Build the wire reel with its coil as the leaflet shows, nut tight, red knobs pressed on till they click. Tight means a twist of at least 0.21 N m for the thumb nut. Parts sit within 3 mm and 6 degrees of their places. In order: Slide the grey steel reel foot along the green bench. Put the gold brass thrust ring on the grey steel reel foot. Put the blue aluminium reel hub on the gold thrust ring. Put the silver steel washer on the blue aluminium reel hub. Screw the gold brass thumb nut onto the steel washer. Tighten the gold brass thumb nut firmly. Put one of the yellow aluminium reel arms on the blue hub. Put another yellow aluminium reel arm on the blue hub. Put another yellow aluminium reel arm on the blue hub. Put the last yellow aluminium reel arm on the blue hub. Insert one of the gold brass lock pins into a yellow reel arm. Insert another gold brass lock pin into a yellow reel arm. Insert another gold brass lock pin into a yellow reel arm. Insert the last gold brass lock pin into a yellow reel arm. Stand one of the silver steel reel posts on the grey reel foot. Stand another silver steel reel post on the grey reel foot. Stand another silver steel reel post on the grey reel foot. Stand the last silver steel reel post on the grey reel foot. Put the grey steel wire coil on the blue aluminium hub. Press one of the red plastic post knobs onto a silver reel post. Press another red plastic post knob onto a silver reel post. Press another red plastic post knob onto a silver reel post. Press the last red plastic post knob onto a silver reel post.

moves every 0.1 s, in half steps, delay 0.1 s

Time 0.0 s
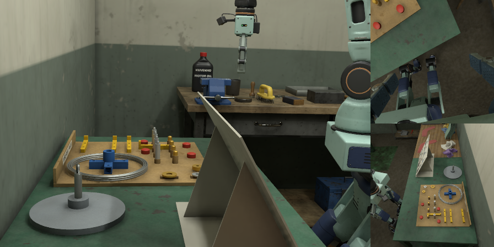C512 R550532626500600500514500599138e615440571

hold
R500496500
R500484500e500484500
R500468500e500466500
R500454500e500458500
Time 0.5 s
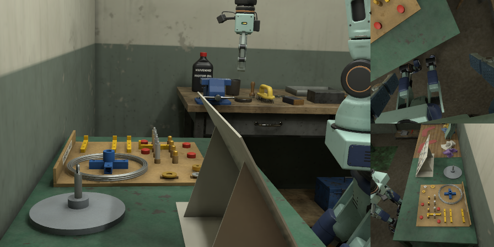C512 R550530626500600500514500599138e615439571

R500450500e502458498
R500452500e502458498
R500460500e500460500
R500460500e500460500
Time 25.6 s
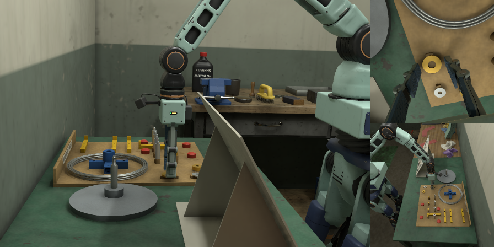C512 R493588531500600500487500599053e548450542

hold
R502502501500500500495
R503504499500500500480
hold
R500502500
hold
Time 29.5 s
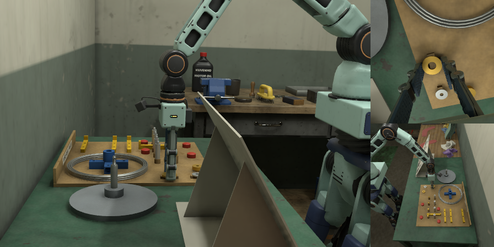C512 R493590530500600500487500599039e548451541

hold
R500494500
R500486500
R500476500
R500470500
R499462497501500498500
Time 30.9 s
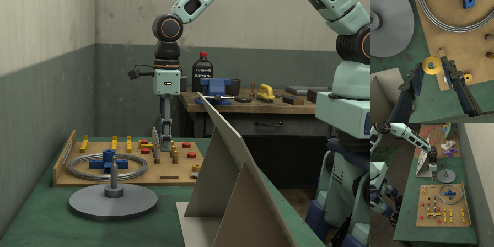C512 R489568522501600500487500599039e555443539

R476470454
R473476450
R471480448
R472486446
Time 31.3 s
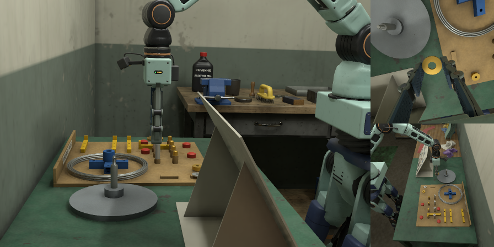C512 R483561512501600500487500599039e555445534

R472492446
R475496451
R479498457
R483498464
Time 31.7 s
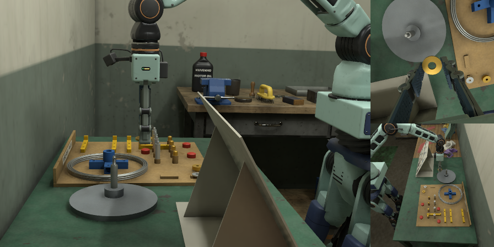C512 R477558501501600500487500599039e551451529

R484498471
R488498479
R491498484
R497500490
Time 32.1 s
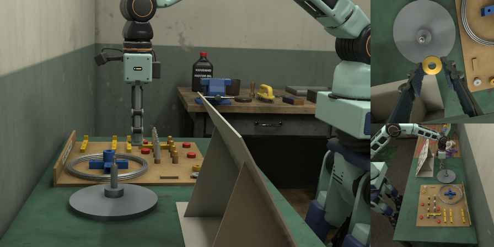C512 R474558494501600500487500599039e549455525

R499500497
hold
hold
R496500499
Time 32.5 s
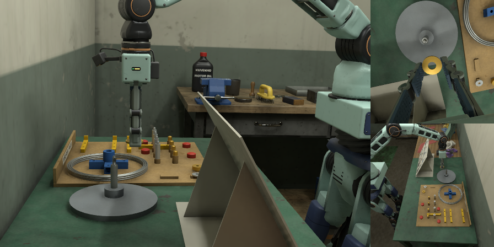C512 R473558493501600500487500599039e549456525

R492502497
R486504497
R482506496
R477508494
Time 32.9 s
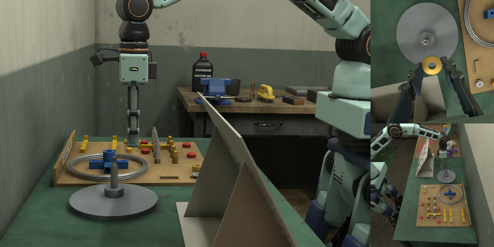C512 R472558493501600500487500599039e548458524

R473508493
R473510493499500502500
R473510493
R477514494
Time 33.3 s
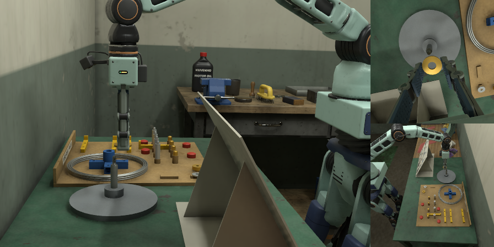C512 R466560491501600500487500599039e544465523

R482520496
R490526499
R497528501
R500524500
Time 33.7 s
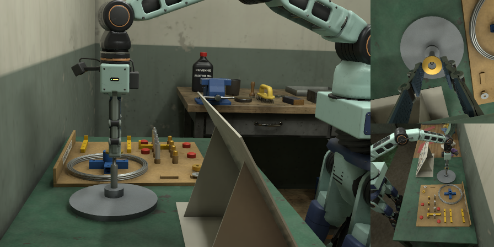C512 R463564490500600500487500599039e541472522

R500520500
R500516500
R500512500
hold
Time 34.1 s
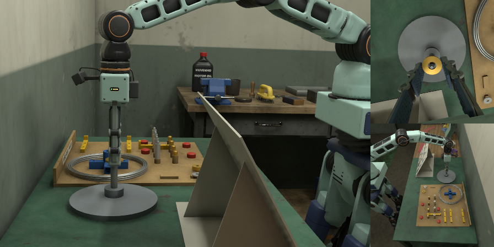C512 R462569490500600500487500599039e541473522

hold
hold
hold
R501500498
R501502498
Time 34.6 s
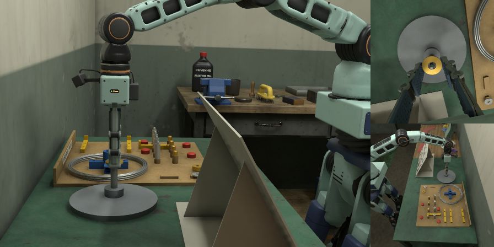C512 R462570490500600500487500599039e541474522

R501506498
R500508500
R500508500
R500510500
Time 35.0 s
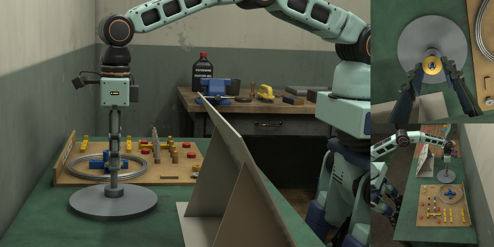C512 R463571490500600500487500599039e541474522

R500510500
R500510500
R500508500
R500508500
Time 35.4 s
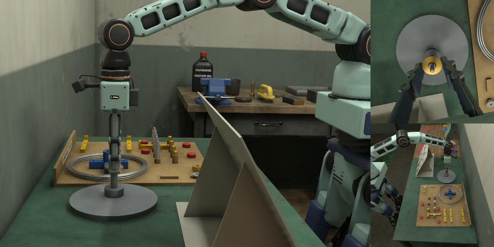C512 R463573490500600500487500599039e540475522

R500510500
R500512500
R500512500
R500510500
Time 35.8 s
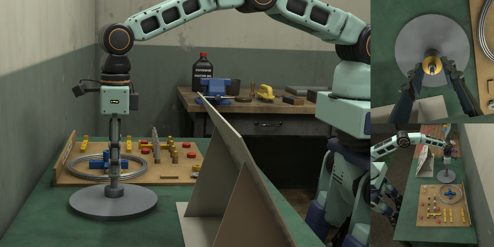C512 R463576490500600500487500599039e540476521

R500510500
R500510500
R500512500
R500512500
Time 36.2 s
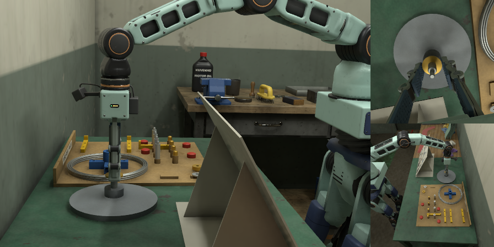C512 R463578490500600500487500599039e539478521

R500512500
R500510500
R500510500
R500510500
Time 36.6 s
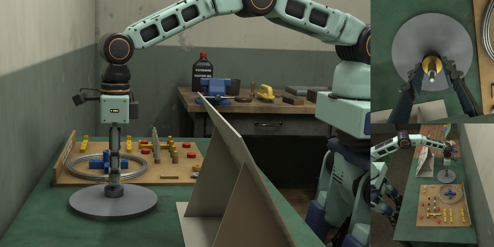C512 R463580490500600500487500599039e539479521

R500510500
R500508500
R500508500
R500506500
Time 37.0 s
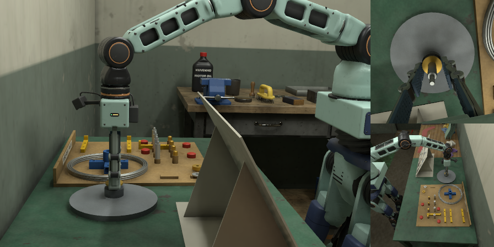C512 R463582490500600500487500599039e539480521

R500506500
R500504500
R500504500
hold
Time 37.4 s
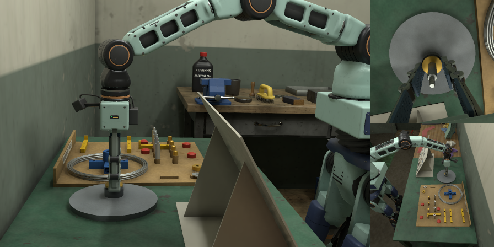C512 R462584490500600500487500599039e539481521

hold
R500502500500500500515
hold
R500500500
R499498502
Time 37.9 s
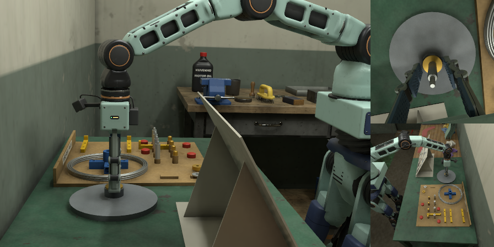C512 R463584490500600500487500599053e539481521

hold
R500498500
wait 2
R500492500
R500484500
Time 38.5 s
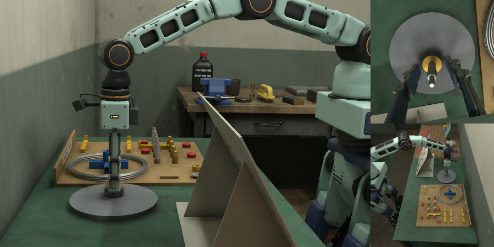C512 R462583490500600500487500599054e539481521

R500474500
R500468500
R498458499
R500450500
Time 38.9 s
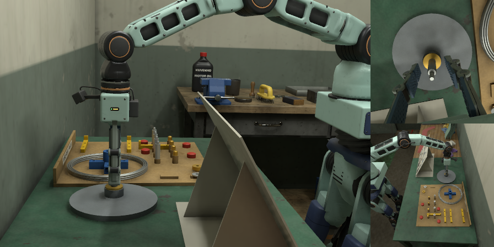C512 R462578490500600500487500599054e539478521

R500442500
R497440501
R496448511501502498500
R494458523501504498500
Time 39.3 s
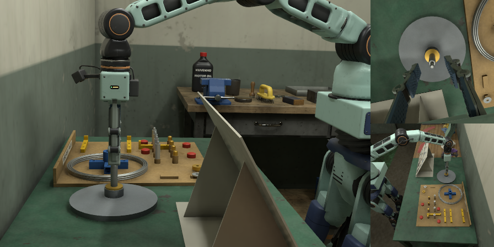C512 R462566490499600500487500599054e541472522

R491476537500506500500
R489488549500508500500
R489500562500510500500
R489504564500512500500
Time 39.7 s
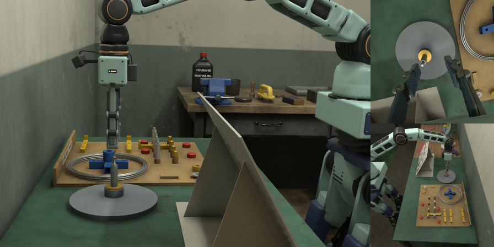C512 R460560498500600500492500600054e541469526

R488504566500512500500
R487504563500512500500
R487504563500512500500
R487504563500510500500
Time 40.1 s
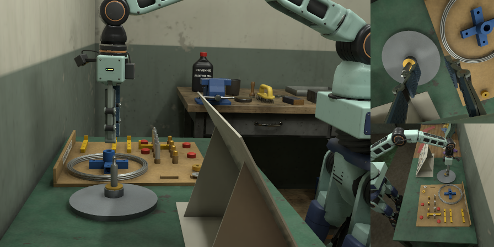C512 R458561512500600500501500600054e540467533

R484504564500510500500
R485504562501512498500
R487506563503512499500
R487508563502510501500
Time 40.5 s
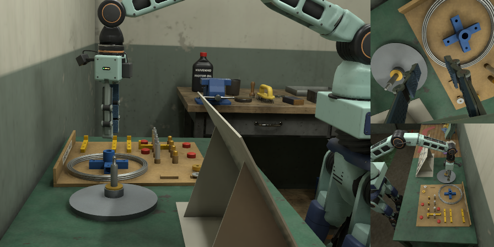C512 R455562526500600499509500600054e538468539

R486514561499508502500
R487524555
R491530550500502500500
R492530542
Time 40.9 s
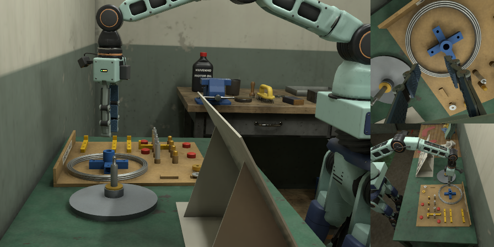C512 R452565539500600499515501599054e536471545

R493528533
R495524526
R497516520
R497512514
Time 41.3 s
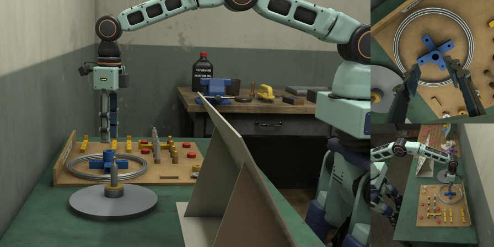C512 R450571547500600499515501599054e535475549

R497506508
hold
hold
hold
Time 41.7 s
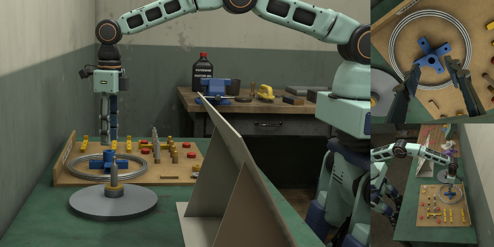C512 R450573549500600500515500599054e534476550

R500504500
R500508500500500500503
R501514498
R501516498500500500495
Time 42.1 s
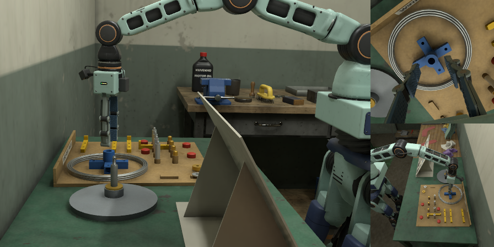C512 R450574549500600500515500599057e534477550

R500522500
R500526500500500500492
R500528500
R499526497
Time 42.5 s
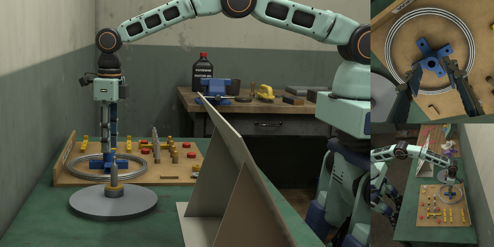C512 R450579548500600500515500599047e533479550

R499524497
R500520500
R500514500
R500510500500500500503
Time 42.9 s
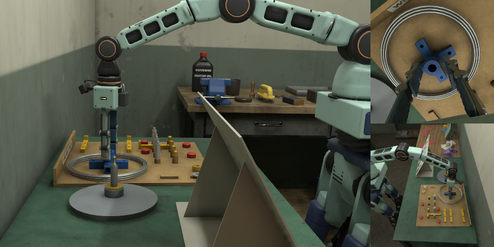C512 R450583548500600500515500599047e533482550

hold
R500502500500500500496
R500500500500500500471
hold
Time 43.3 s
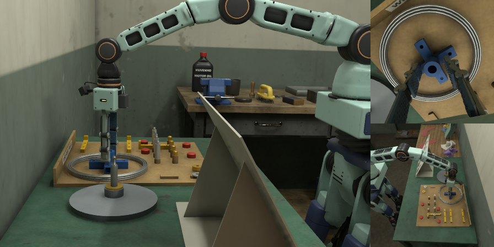C512 R450584548500600500515500599046e532483550

hold
hold
hold
hold
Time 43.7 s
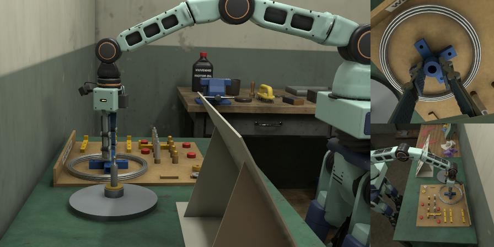C512 R450584548500600500515500599030e532483550

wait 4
R500494500
R500486500
R500474500
R502468501
R502460501
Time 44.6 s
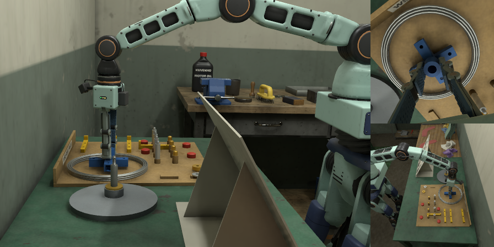C512 R450582548500600500515500599030e533482550

R501456496
R502452488500496500500
R506452477500494500500
R508458465500490500500
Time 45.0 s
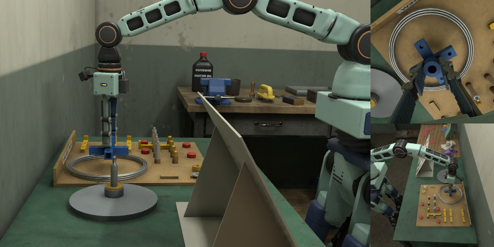C512 R450573547500600500514500599030e534476549

R511462455500488500500
R512468451503486499500
R513468450501484498500
R512468447500484500500
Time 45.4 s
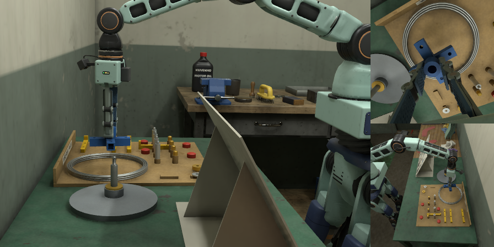C512 R453565538500600500506500600030e537470545

R512468447500486500500
R512468447500486500500
R514470446498484499500
R514474446498484499500
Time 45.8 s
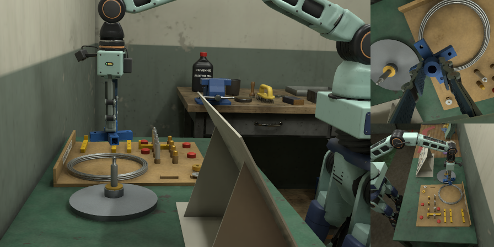C512 R455558527500600500494500600030e539466540

R513478445500486500500
R511484443500488500500
R512490441500488500500
R512494441500488500500
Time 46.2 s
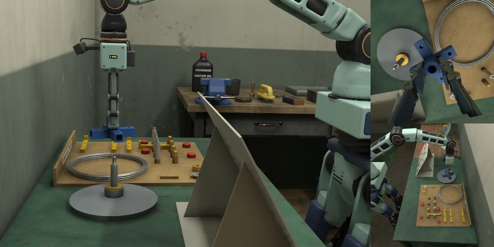C512 R458553515500600500483500599030e541464535

R510496440500488500500
R510496440500488500500
R511496443500488500500
R509498448500490500500
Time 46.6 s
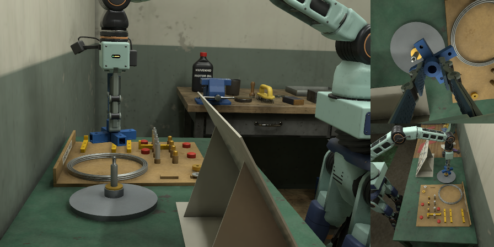C512 R460553501500600500474500597030e542465529

R509500456498492499500
R505504466498494499500
R504506476499494502500
R503510486
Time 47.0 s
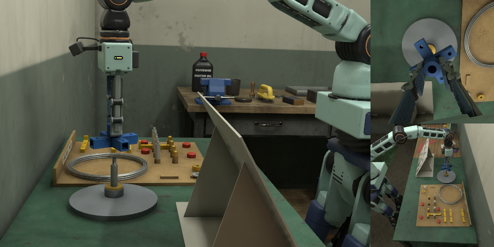C512 R462553492500600500468500595030e542468524

R502510494
R502508501
hold
hold
